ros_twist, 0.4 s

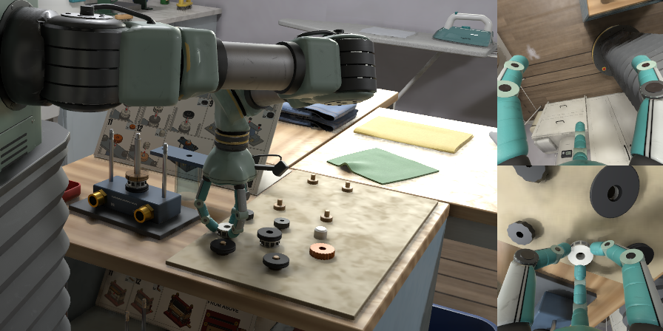R 462 -324 886, 0 0 -100, -92 38 0, 30, tips 0 -23 146, 21 12 146, -19 11 146. L 359 275 1176, 0 0 -100, 0 -100 0, 142, tips 0 82 147, 71 -41 147, -71 -41 147. Base. Camera -762 -519 1429, 94 12 -33, 15 -99 7

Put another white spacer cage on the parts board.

right_twist: {linear: {x: 0.000, y: 0.002, z: 0.000}, angular: {x: 0.00, y: 0.00, z: 0.00}}
right_gripper: {position: 0.034}
right_thumb: {thumb_x: 0.000, thumb_y: -0.024, thumb_z: 0.007}
right_index: {index_x: 0.033, index_y: 0.018, index_z: 0.012}
right_middle: {middle_x: -0.031, middle_y: 0.015, middle_z: 0.012}
left_twist: {linear: {x: 0.000, y: 0.000, z: 0.000}, angular: {x: 0.00, y: 0.00, z: 0.00}}
left_gripper: {position: 0.142}
left_thumb: {thumb_x: 0.000, thumb_y: 0.000, thumb_z: 0.000}
left_index: {index_x: 0.000, index_y: 0.000, index_z: 0.000}
left_middle: {middle_x: 0.000, middle_y: 0.000, middle_z: 0.000}
cmd_vel: {linear: {x: 0.000, y: 0.000}, angular: {z: 0.000}}
